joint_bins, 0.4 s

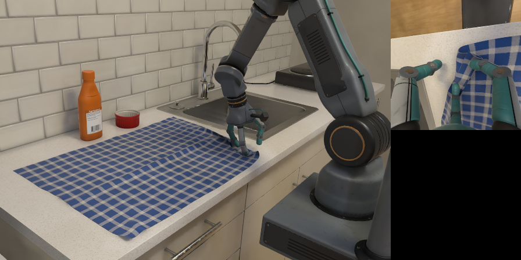R joints 8 28 123 -38 47 -53, 411 -121 935, -18 -26 -95, 55 77 -31, 62, tips 0 -39 147, 33 20 146, -34 19 147. Torso joints 536. Camera -139 882 1412, 56 -74 -36, -78 -62 5

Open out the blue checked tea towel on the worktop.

128 129 128 128 127 129 113 128 128 128 128 128 129 128 129 129 128
